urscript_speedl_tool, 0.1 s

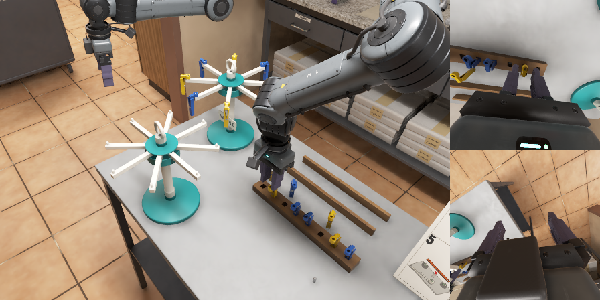R -372 570 961, -9 100 -3, -39 0 92, 94. L 118 697 631, 1 100 0, -63 0 78, 28. Base. Camera 1594, 0 68 73, 100 0 0

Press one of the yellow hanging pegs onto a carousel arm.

speedl(in_tool([0.000, 0.000, 0.000, 0.00, 0.00, 0.00]), a=5) # right
rq_move(0) # right
speedl(in_tool([-0.001, 0.000, 0.005, 0.00, 0.00, 0.00]), a=5) # left
rq_move(178) # left
set_base([0.000, 0.000, 0.00])
